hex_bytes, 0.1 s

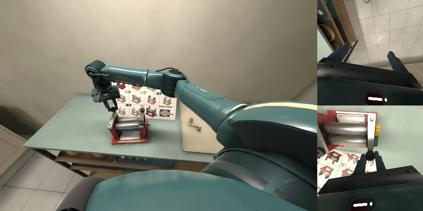R -240 390 394, 0 100 0, -95 0 -31, 26. L -486 308 -89, 0 100 0, -48 0 -88, 110. Base. Head -31 43. Camera 561, 0 69 73, 100 0 0

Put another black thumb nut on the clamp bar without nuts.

7FE80481E800800800FFE800800800800800800000800800800800800
